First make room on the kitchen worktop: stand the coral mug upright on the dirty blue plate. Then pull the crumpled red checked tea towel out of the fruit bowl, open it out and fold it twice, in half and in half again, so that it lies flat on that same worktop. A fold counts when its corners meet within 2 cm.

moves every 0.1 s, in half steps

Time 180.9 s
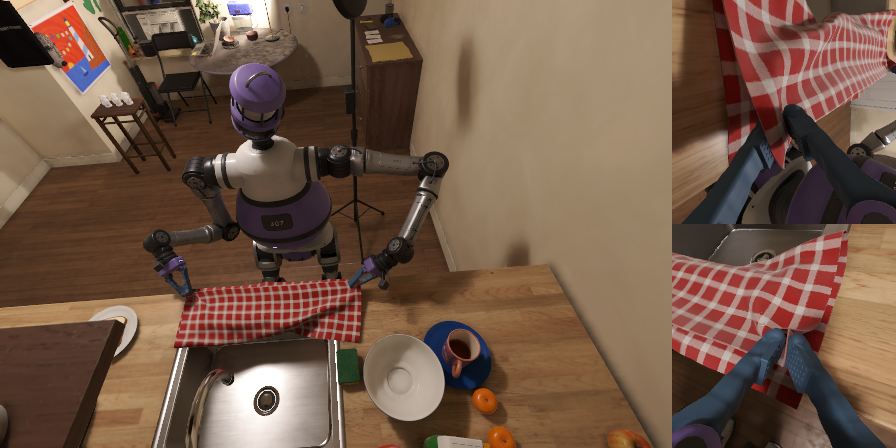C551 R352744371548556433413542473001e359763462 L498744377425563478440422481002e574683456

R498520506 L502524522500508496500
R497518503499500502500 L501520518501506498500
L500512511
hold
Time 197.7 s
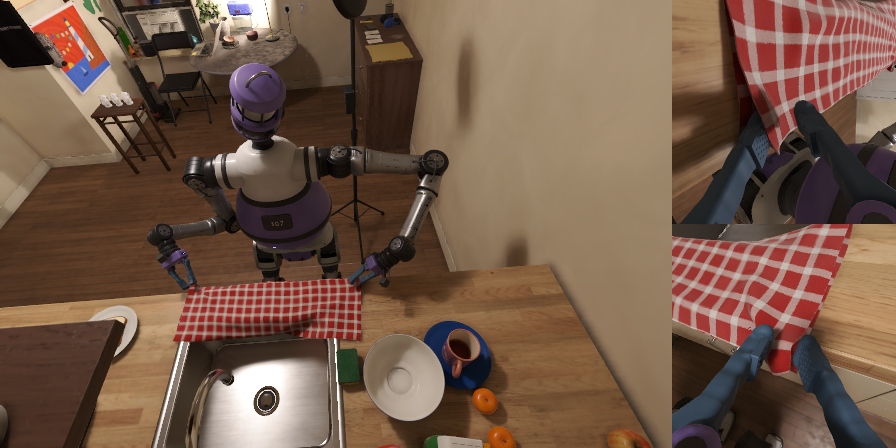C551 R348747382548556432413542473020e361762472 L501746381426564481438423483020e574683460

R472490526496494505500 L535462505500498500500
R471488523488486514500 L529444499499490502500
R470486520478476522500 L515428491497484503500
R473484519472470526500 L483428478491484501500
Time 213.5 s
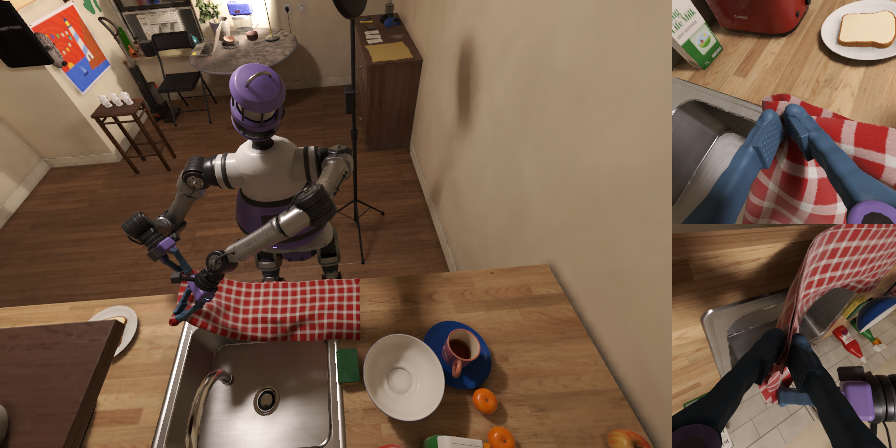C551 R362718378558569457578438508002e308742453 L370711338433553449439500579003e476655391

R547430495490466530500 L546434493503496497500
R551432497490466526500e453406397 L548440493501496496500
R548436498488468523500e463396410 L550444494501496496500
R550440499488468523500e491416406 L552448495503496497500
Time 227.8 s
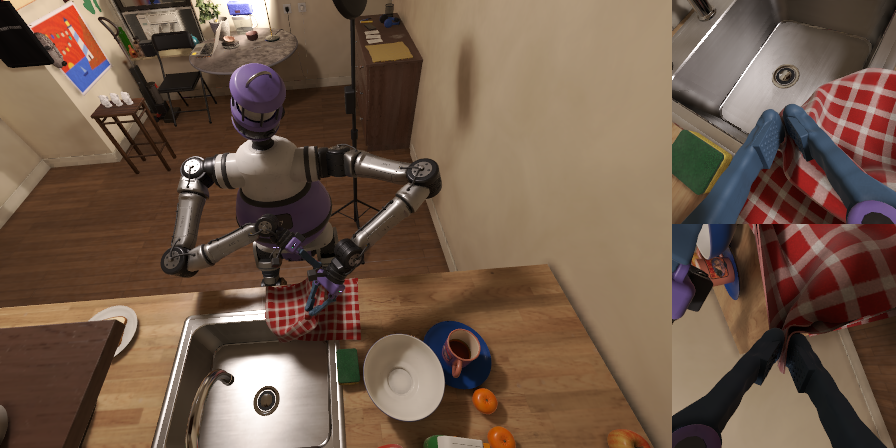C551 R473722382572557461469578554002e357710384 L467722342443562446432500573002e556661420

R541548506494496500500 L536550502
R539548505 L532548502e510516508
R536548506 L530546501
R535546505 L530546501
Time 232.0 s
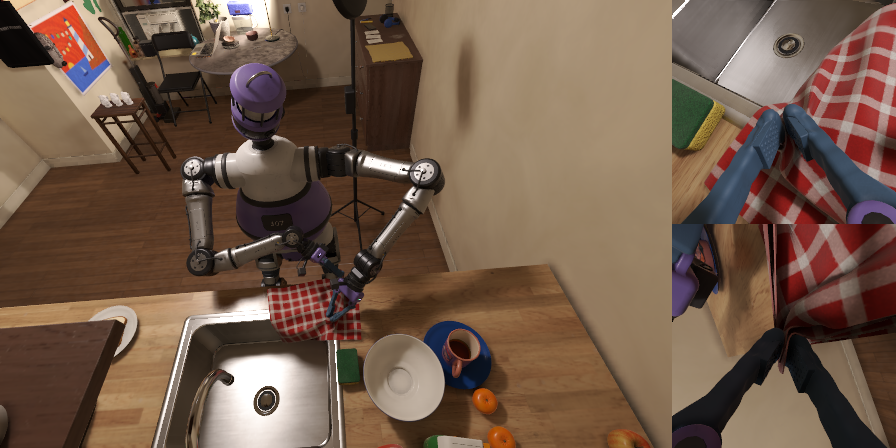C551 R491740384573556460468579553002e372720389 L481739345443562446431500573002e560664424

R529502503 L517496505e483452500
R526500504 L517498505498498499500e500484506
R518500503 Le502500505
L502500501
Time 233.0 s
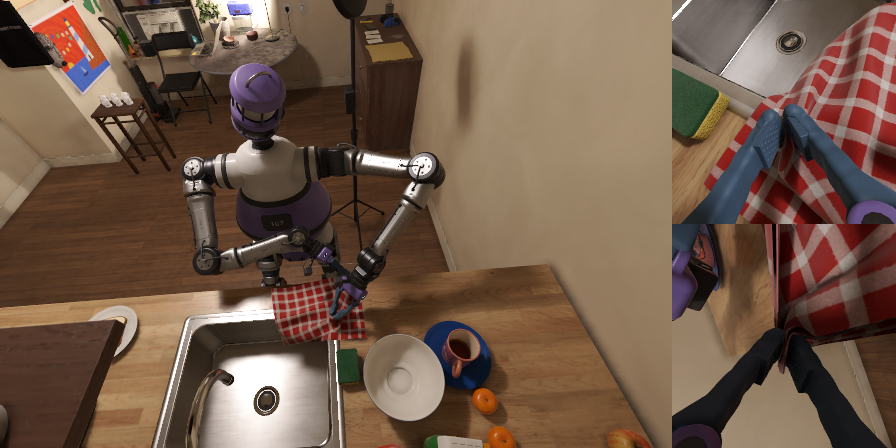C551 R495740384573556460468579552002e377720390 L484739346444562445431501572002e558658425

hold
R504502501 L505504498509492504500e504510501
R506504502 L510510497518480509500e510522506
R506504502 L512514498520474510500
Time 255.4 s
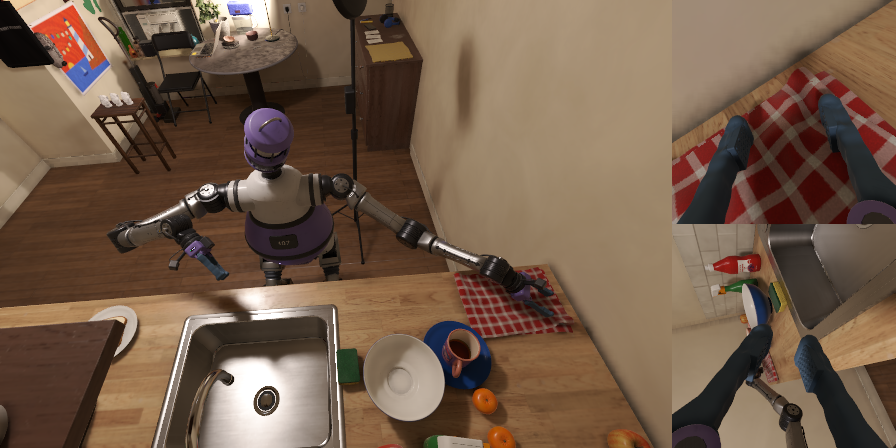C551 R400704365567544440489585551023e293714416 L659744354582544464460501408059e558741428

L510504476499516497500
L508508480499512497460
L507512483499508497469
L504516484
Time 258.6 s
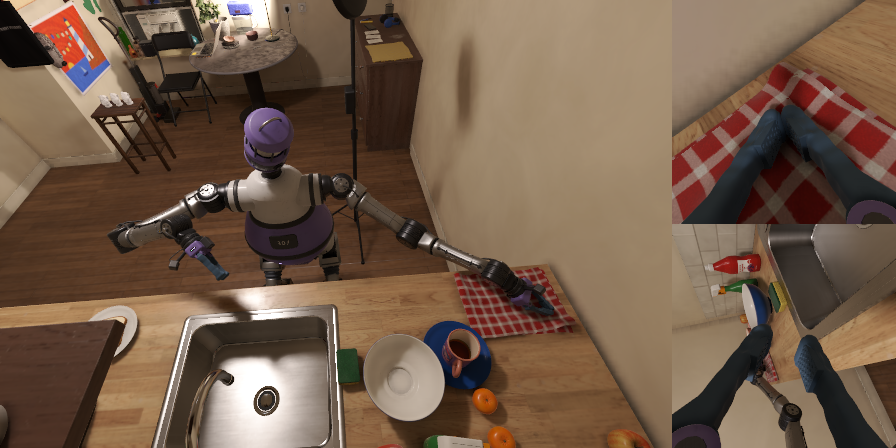C551 R400704365567544440489585551023e293715415 L660749350580542457452500412000e558740428

L499500482
L500500483
hold
hold
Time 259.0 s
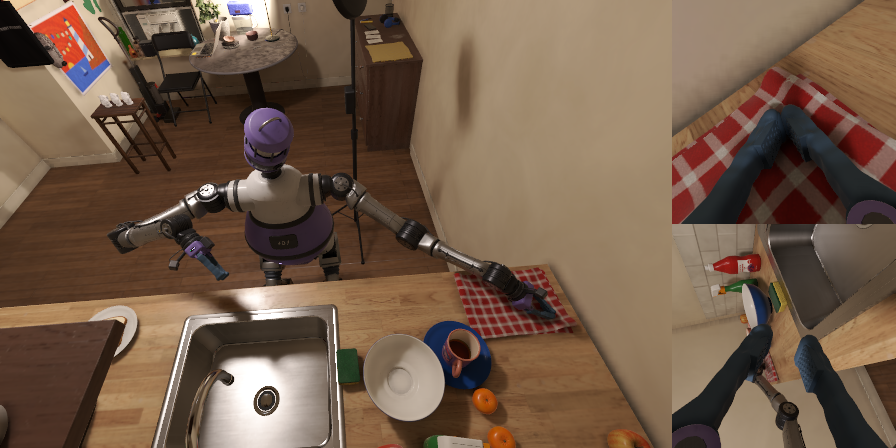C551 R400704365567544440489585551023e293715415 L660749347580542457452500412000e557737425

hold
hold
L500500494
L501500487
L500500485
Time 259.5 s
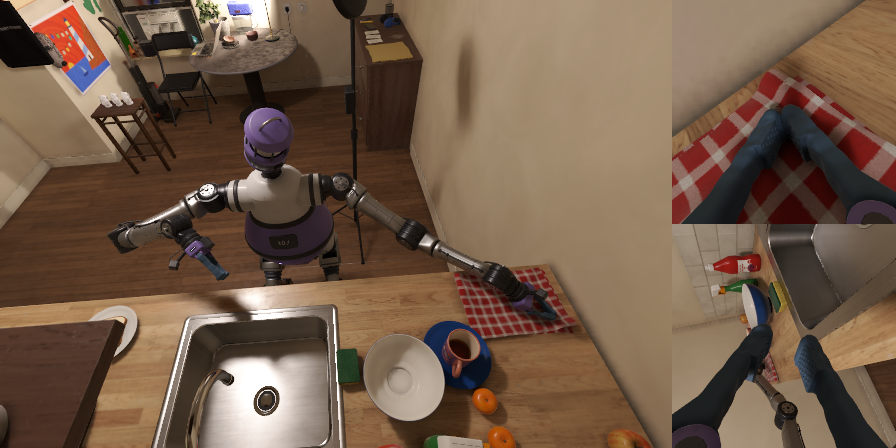C551 R400704365567544440489585551023e293715415 L660749346580542457452500412000e557736423

L502500486
L502500486
L501500487
L501500492
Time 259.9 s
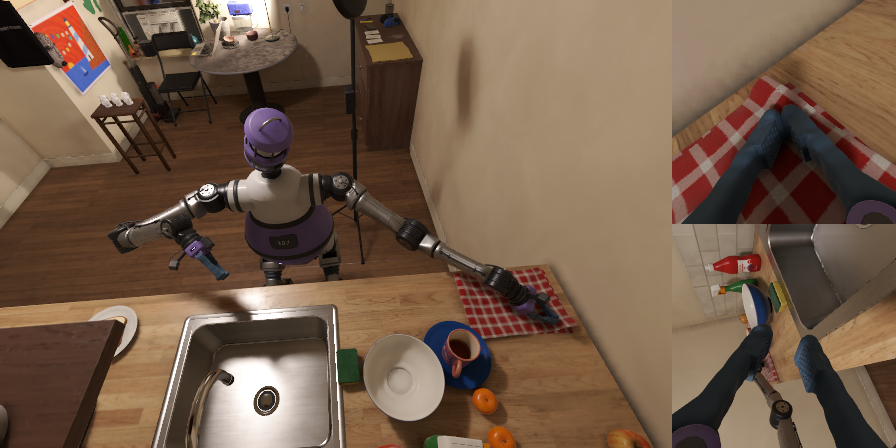C551 R400704365567544440489585551023e293715415 L660749343580542457452500412000e556730420

hold
hold
L500502500
L498504499
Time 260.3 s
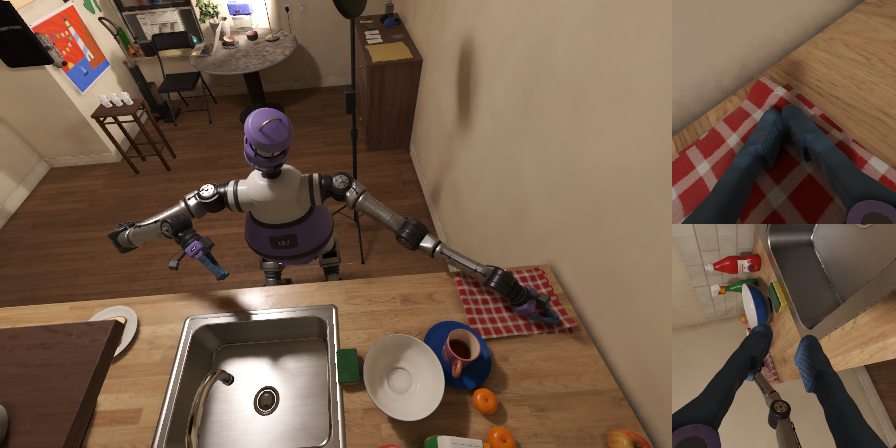C551 R400704365567544440489585551023e293715415 L660749342580542457452500412000e556729419

L496504494
L495502491
L496502490
L496502490
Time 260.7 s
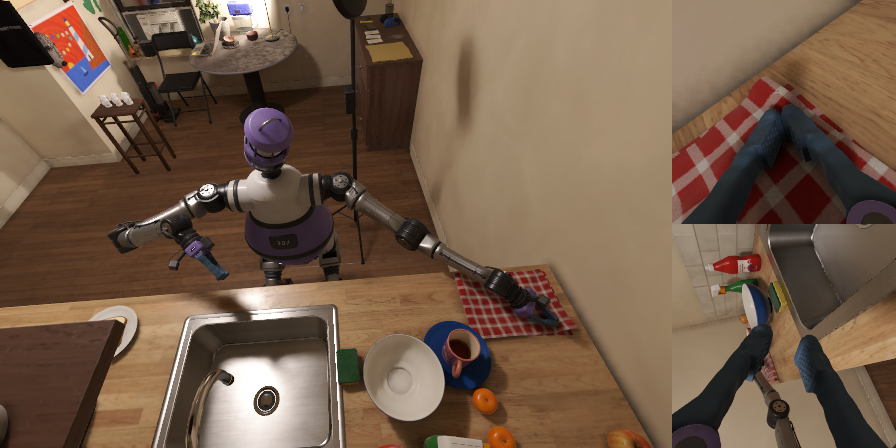C551 R400704365567544440489585551023e293715415 L660749341580542457452500412000e555728418

L494502489
L494502489
L497502492
hold
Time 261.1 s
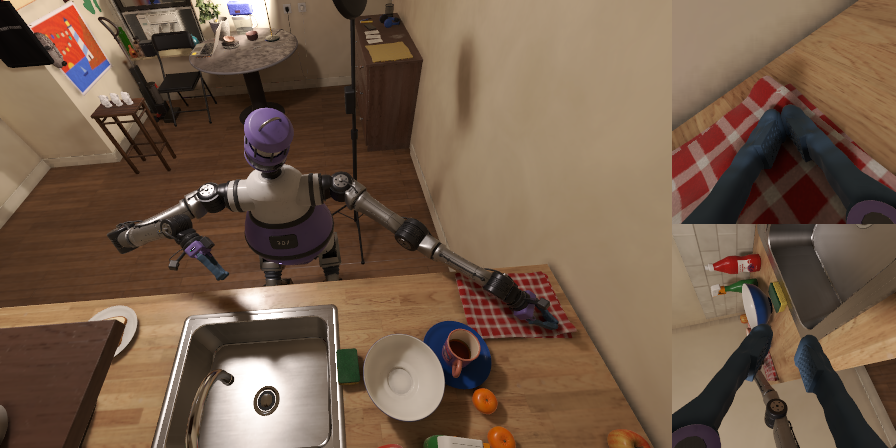C551 R400704365567544440489585551023e293715415 L659749339580542457452500412000e555726416

hold
hold
L500498500
Re498494506 L500494500e500488500
R500502500 L502486501e501478498
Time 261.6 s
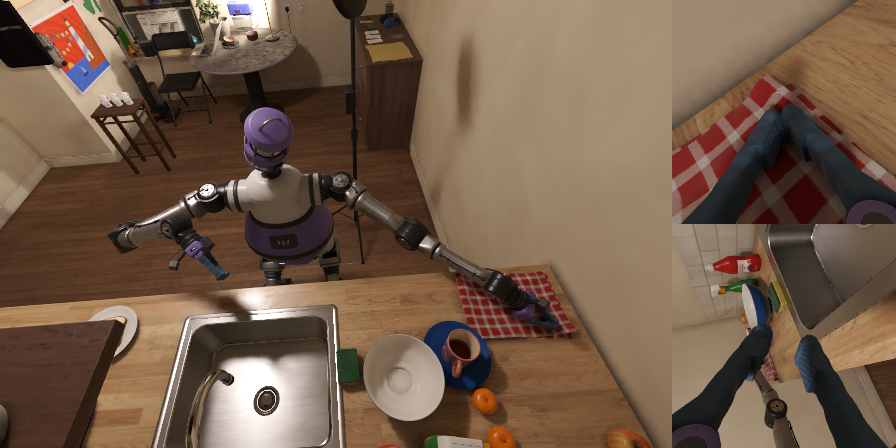C551 R400704365567544441489585551023e293714416 L659749339580542457452500412000e555725416

R500502500e494486509 L500478500e501476498
Re494484510 L500476500e500476500
Re493480512 L500470500e500470500
Re493480512 L502466501e500466500
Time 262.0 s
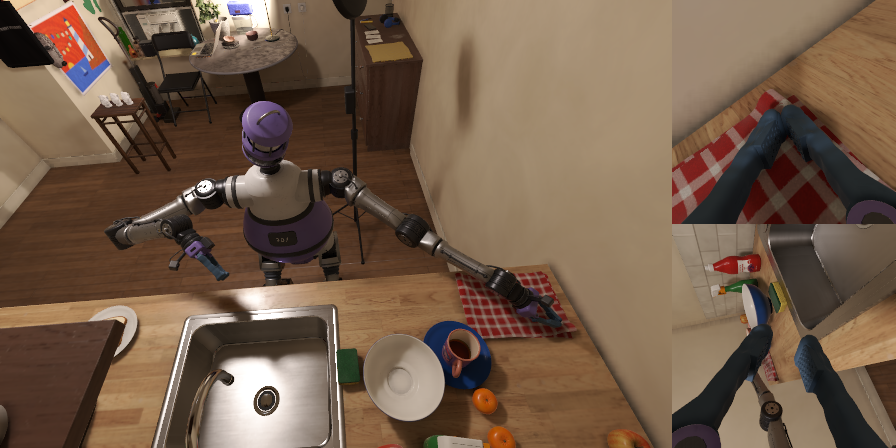C551 R400704365567544440489585551023e292711418 L659743339580542457452500412000e555719416

Re493480512 L500462500e500466500
Re493476512 L500462500e500462500
Re492472514 L500460500e500458500
Re494472515 L499460502e500460500
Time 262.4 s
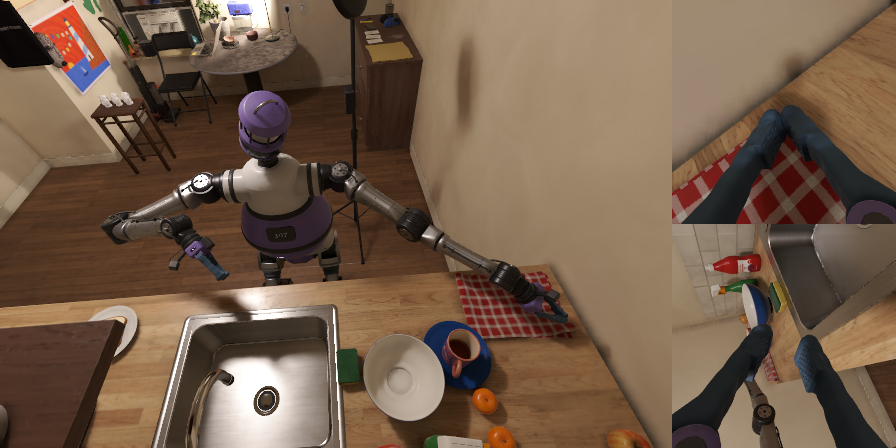C551 R400704365567544441489585551023e290705420 L659734339580542457452500412000e555710416

Re495472513 L500458500e500458500
Re495472513 L500460500e500456500
Re495472513 L500460500e500458500
Re496474511 L500464500e500462500
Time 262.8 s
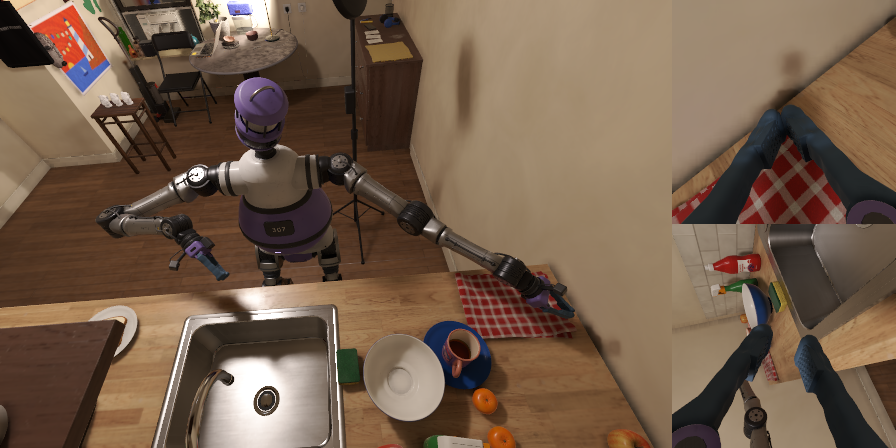C551 R400704365567544440489585551023e289699423 L659725339580542457452500412000e555701416

Re496478509 L500468500e500466500
R500500500e497480507 L500472500e500470500
R500498500e498484506 L500474500e501478498
Re499488504 L500480500e500482500
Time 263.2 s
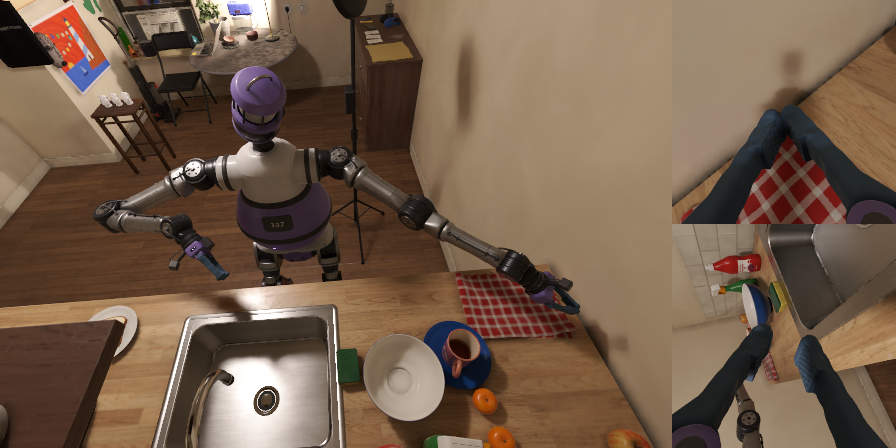C551 R400704365567544441489585551023e289695425 L659719339580542457452500412000e554695416

L500486500e501488498
L500492500e501492498
Le504498501
hold
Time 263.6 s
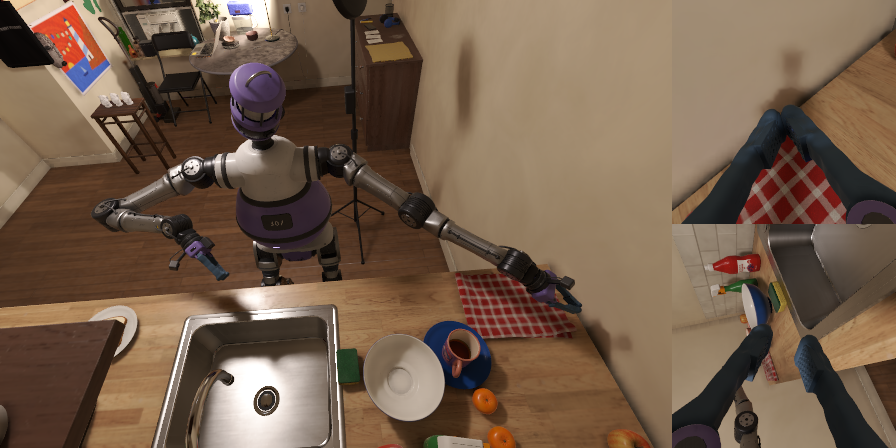C551 R400704365567544441489585551023e289693425 L658717339580542457452500412000e555693416

hold
hold
hold
hold
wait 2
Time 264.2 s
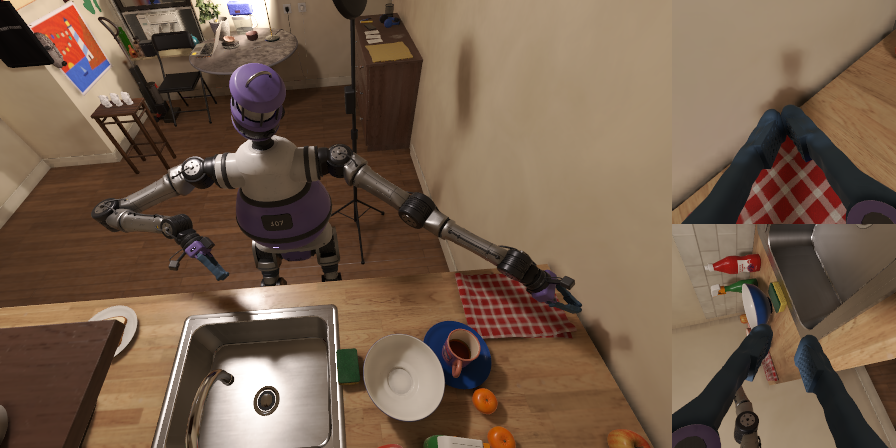C551 R400704365567544440489585551023e289693425 L659717339580542457452500412000e555693416

Le508496507
hold
hold
L500500500e507494505
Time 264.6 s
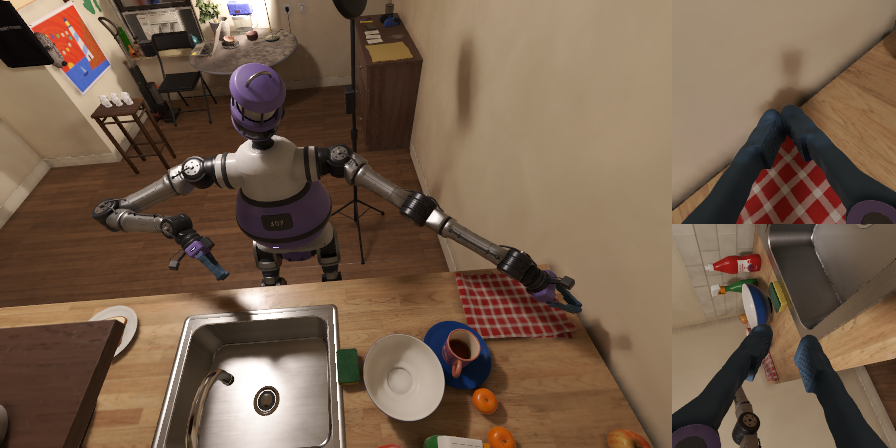C551 R400704365567544440489585551023e289693425 L658717339580542457452500412000e556692417

Le510490506
hold
hold
Le505494504
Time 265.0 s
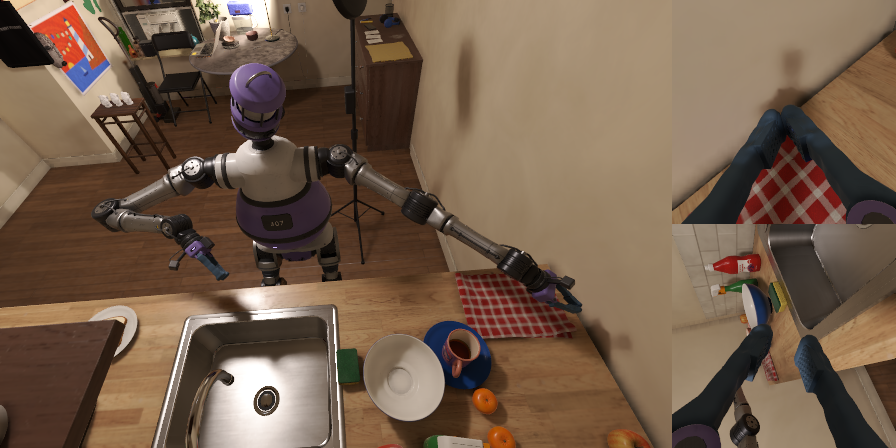C551 R400704365567544440489585551023e289694425 L659717339580542457453500412000e557691418

hold
hold
Le506488502
hold
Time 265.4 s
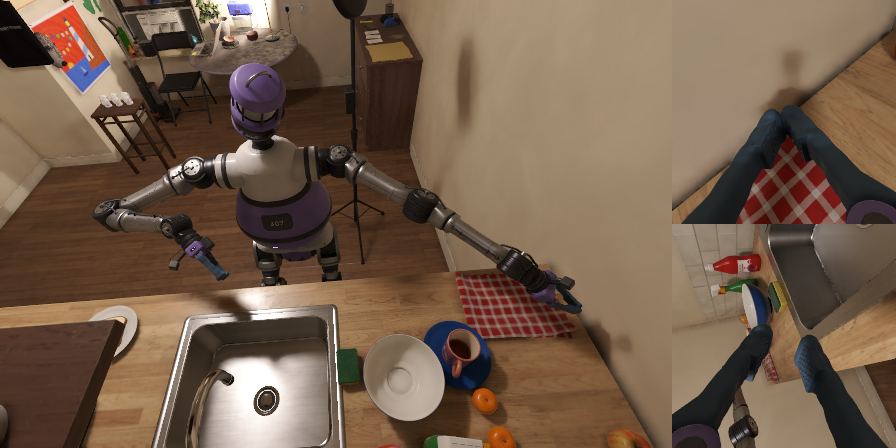C551 R400704365567544440489585551023e289693425 L658717339580542457452500412000e557690419

hold
Le504490501
hold
hold
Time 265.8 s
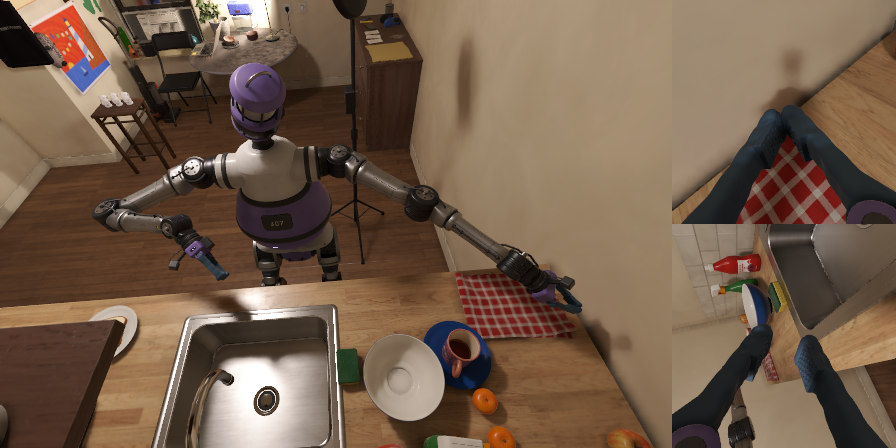C551 R400704365567544440489585551023e289693425 L659717339580542457452500412000e558688419

Le503490499
hold
hold
hold
hold
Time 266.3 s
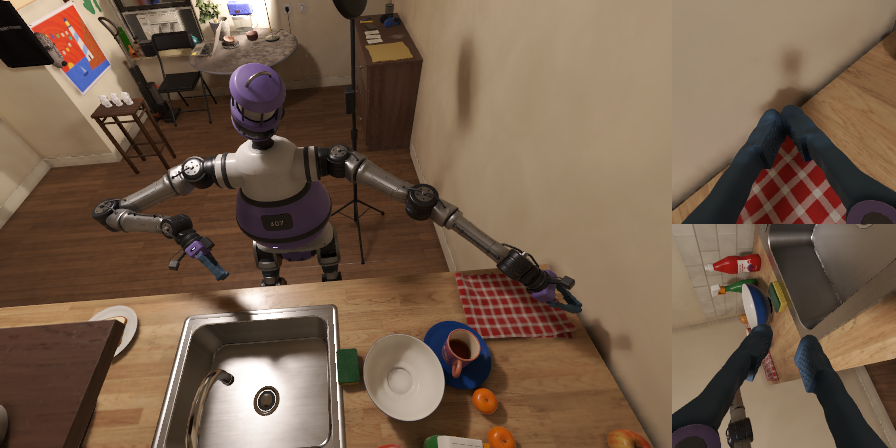C551 R400704365567544440489585551023e289693425 L659717339580542457452500412000e558686419

L486496503498498506540
L468494509495496513540
L460494514491494516540
L446490515489492522540
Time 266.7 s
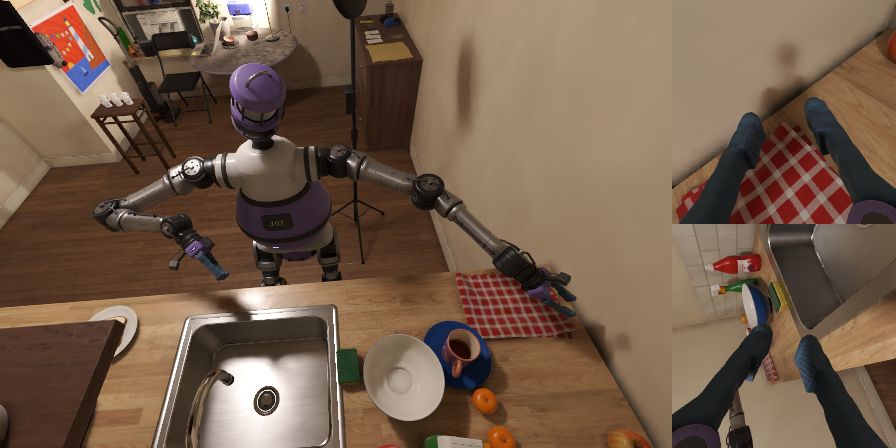C551 R400704365567544440489585551023e289693425 L653716341578546458455493411042e565684430

L429488517486488529540
L420486522485488531531
L420486522485488531500
L421486520485486533500
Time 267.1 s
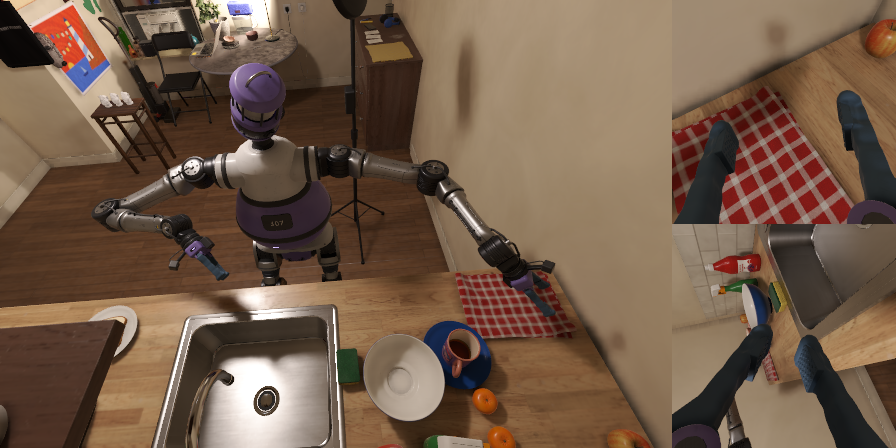C551 R400704365567544441489585551023e289693425 L637713345571558459467475409088e571681443

L421486520485486533500
L419486519485488533500
L420486517485486533500
L419488515485484533500
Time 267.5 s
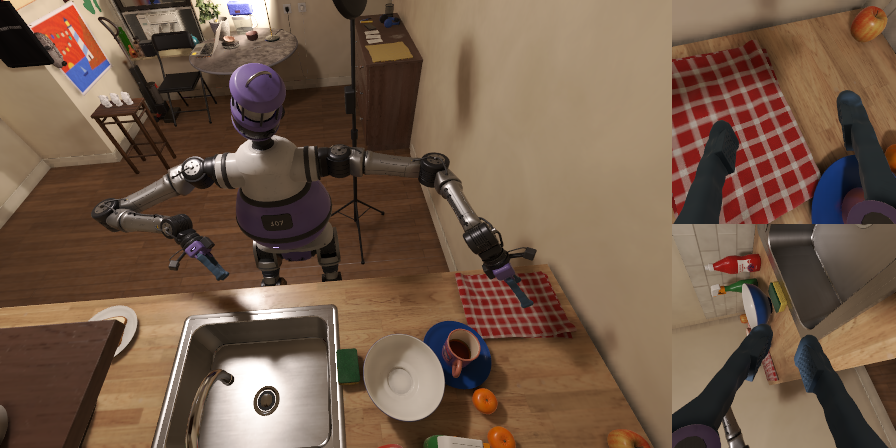C551 R400704365567544441489585551023e289693425 L619710350560568458484458410088e573680451

L418490512485484531500
L418492510488484530500
L417494508488482530500
L417496503488480530500e498494499
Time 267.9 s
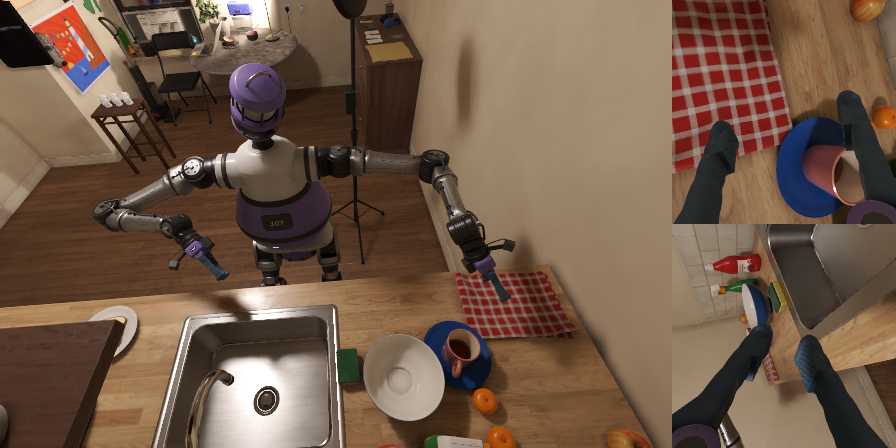C551 R400704365567544440489585551023e289693425 L601708352550576457506448415088e573680455

L416498501490480530500e497492492
L415498496490478530500e496494488
L417500497491476529500e496496483
L418500495491478529500
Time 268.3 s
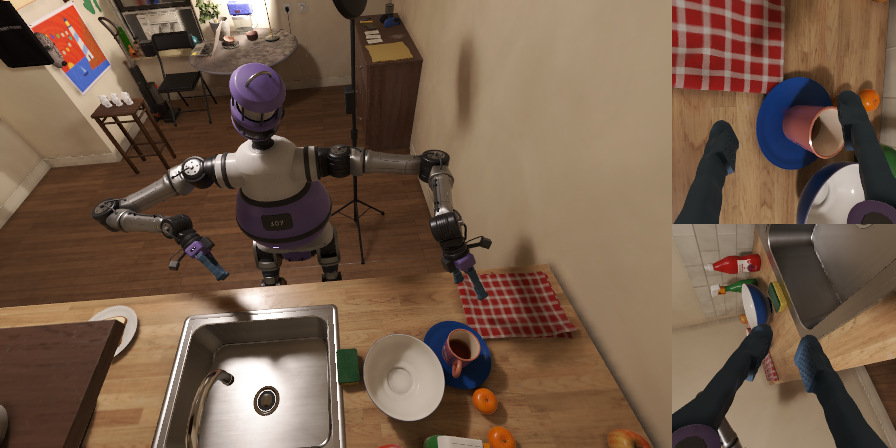C551 R400704365567544440489585551023e289693425 L583708352540582458532445423088e573678453

L416500494491478529500
L418502495491476527500
L418502495491476527500
L419502493491478527500
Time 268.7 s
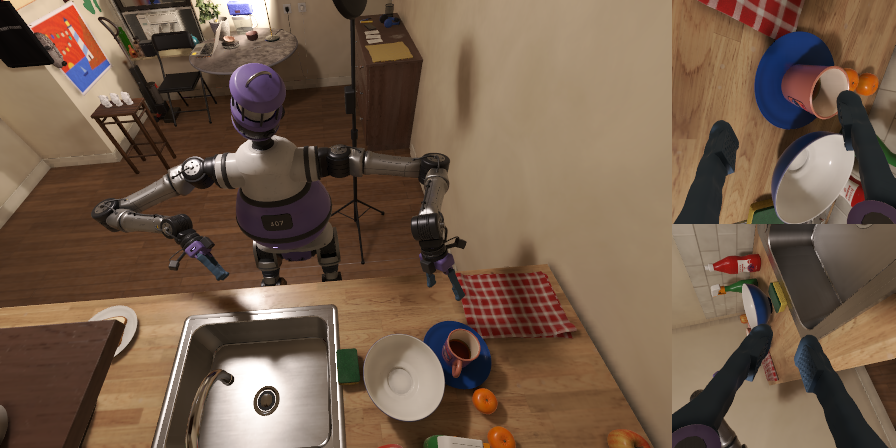C551 R400704365567544440489585551023e289693425 L565708351530586458556449435088e572678448

L417502492491478529500
L416504490493476527500
L415506487494476526500
L412508484494474526500e484494459
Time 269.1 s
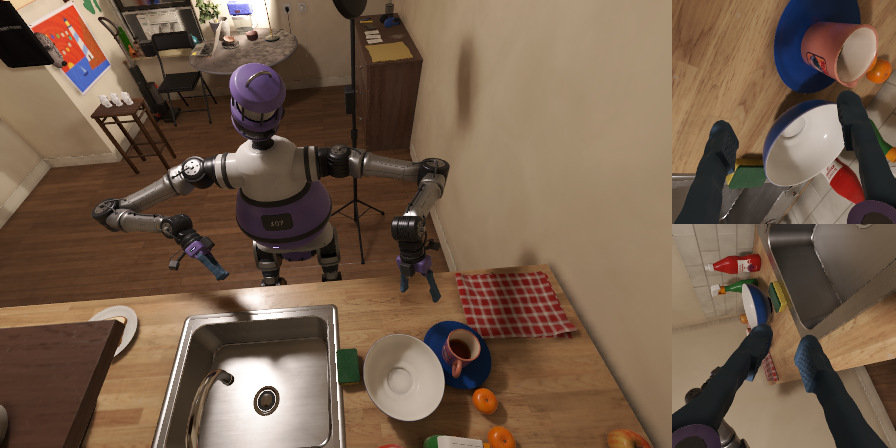C551 R400704365567544440489585551023e289693425 L546709349520588457576458449088e570679442

L413510480496472526500
L412514473497472525500
L409522470499472523500
L408522465502472522500
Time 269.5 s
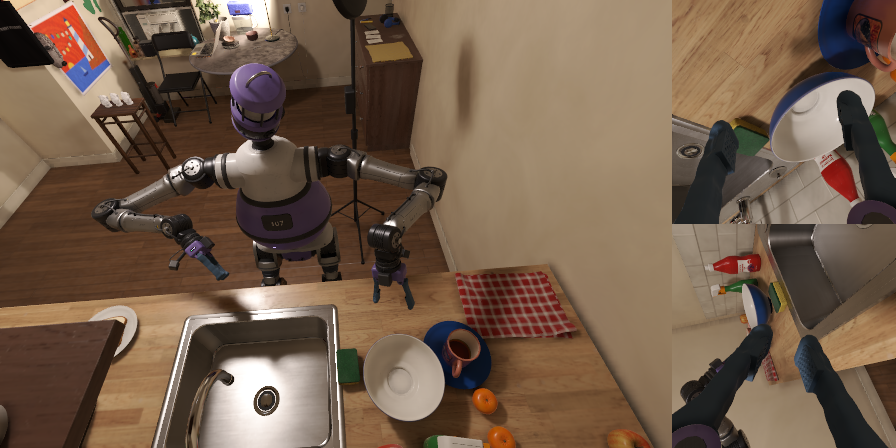C551 R400704365567544440489585551023e289694425 L526712343513590459591473469088e565679430

L410524462503470520500
L411526460503470520500
L409526459503472520500e449504434
L414532457503472519500
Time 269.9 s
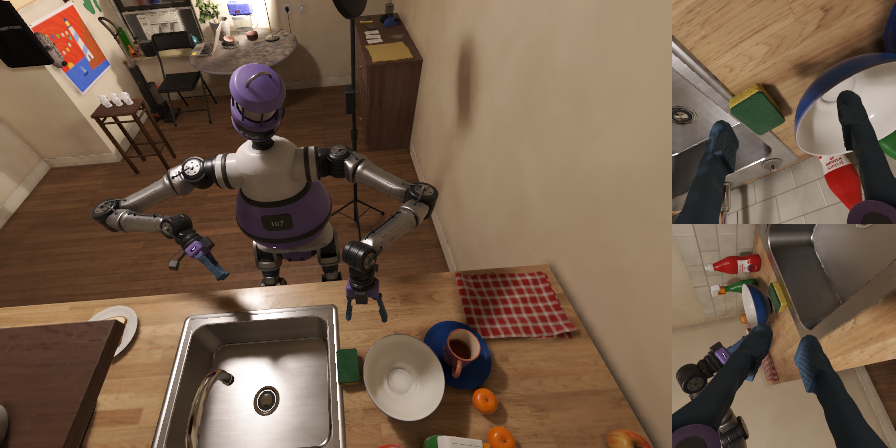C551 R400704365567544440489585551023e289693425 L506718334507593464599488490088e554681414

L424538452501474518500
L448550447501480513500
L471554443499488508500
L485550451499494504500
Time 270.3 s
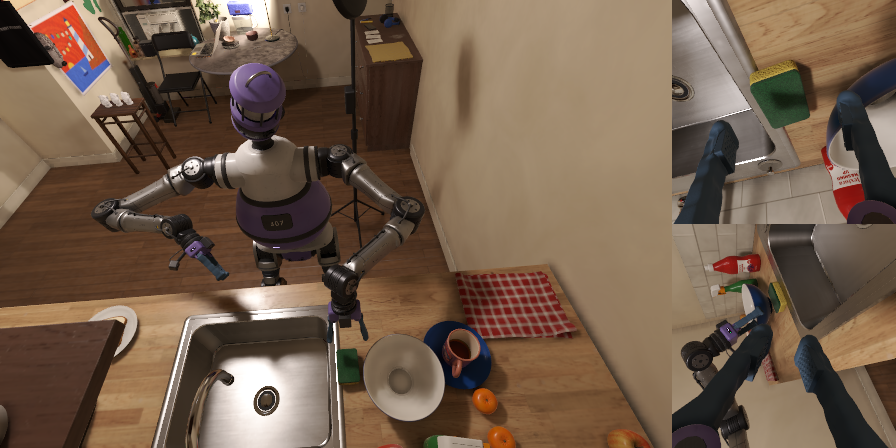C551 R400704365567544440489585551023e289693425 L494728323503594466600498505088e543685403

L493538465499496502500
L499520480
hold
hold
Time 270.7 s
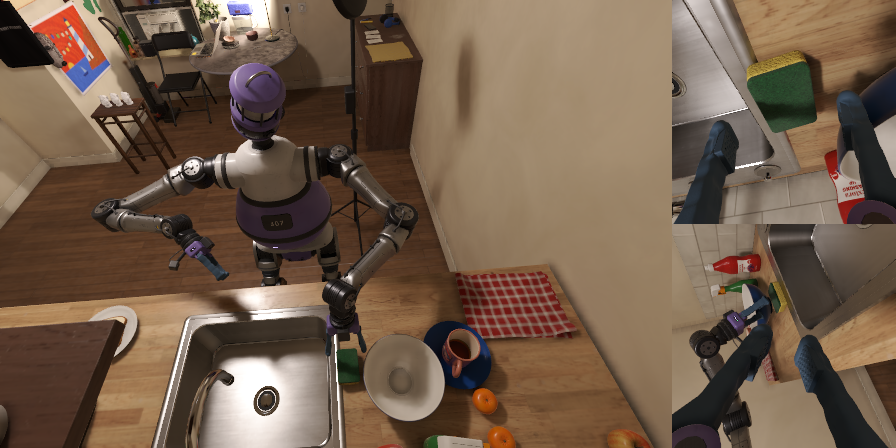C551 R400704365567544440489585551023e289693425 L493733318503594466600499507088e539688401

hold
L500514496
L500530489
L501540487
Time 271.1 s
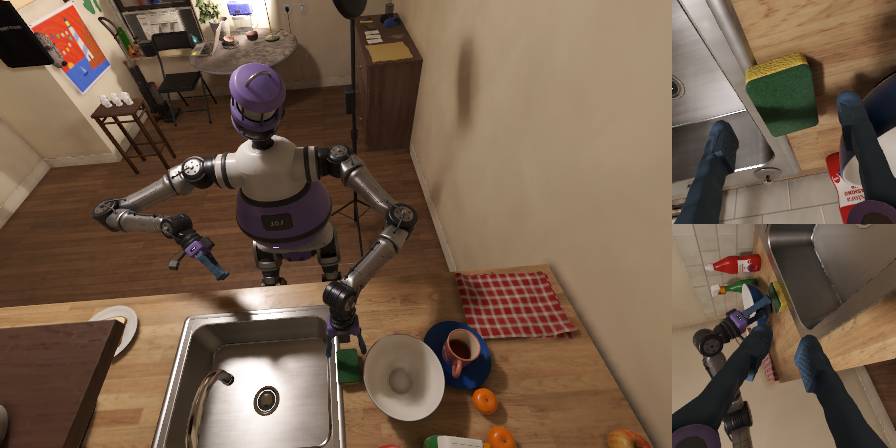C551 R400704365567544440489585551023e289693425 L493737317503594466600499507088e538689401

L502540486500502500500
L502542486
L502540486
L501538487
